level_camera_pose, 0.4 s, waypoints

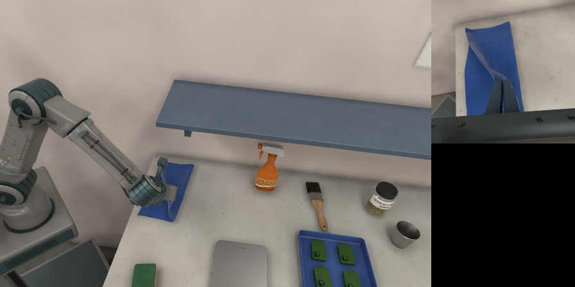R -120 823 674, 15 75 64, 97 -1 -22, 3. Camera 1811, 4 67 75, 100 -6 0
R470706418515575564597499478003

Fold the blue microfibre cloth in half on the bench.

R474704420516575565597499477001
